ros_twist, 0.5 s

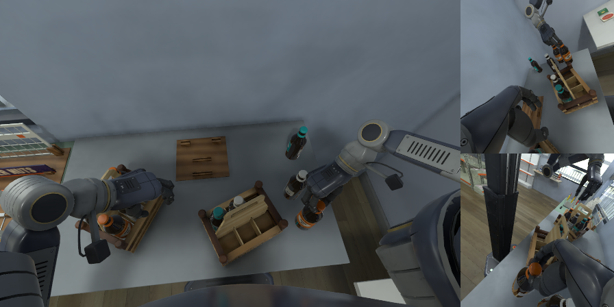R 261 -276 230, -29 -5 -96, -18 98 0, 19, tips 15 29 124, 23 63 125, 5 63 125, -10 42 57, -22 41 52. L 272 152 333, -1 0 -100, -53 85 0, 42, tips 15 -18 124, 24 -75 125, 6 -75 125, -10 -41 66, -21 -40 60. Base. Head -6 60. Camera 98 -8 854, 49 -5 -87, -10 -99 0

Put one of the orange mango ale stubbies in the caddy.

right_twist: {linear: {x: 0.023, y: 0.034, z: 0.104}, angular: {x: 0.00, y: 0.00, z: -0.08}}
right_gripper: {position: 0.004}
right_thumb: {thumb_x: 0.000, thumb_y: 0.000, thumb_z: 0.000}
right_index: {index_x: 0.000, index_y: 0.000, index_z: 0.000}
right_middle: {middle_x: 0.000, middle_y: 0.000, middle_z: 0.000}
right_ring: {ring_x: 0.000, ring_y: 0.001, ring_z: -0.002}
right_little: {little_x: 0.000, little_y: 0.000, little_z: 0.000}
left_twist: {linear: {x: 0.000, y: 0.000, z: 0.000}, angular: {x: 0.00, y: 0.00, z: 0.00}}
left_gripper: {position: 0.042}
left_thumb: {thumb_x: 0.000, thumb_y: 0.000, thumb_z: 0.000}
left_index: {index_x: 0.000, index_y: 0.000, index_z: 0.000}
left_middle: {middle_x: 0.000, middle_y: 0.000, middle_z: 0.000}
left_ring: {ring_x: 0.000, ring_y: 0.000, ring_z: 0.000}
left_little: {little_x: 0.000, little_y: 0.000, little_z: 0.000}
cmd_vel: {linear: {x: 0.000, y: 0.000}, angular: {z: 0.000}}
head: {pan: 0.00, tilt: 0.00}
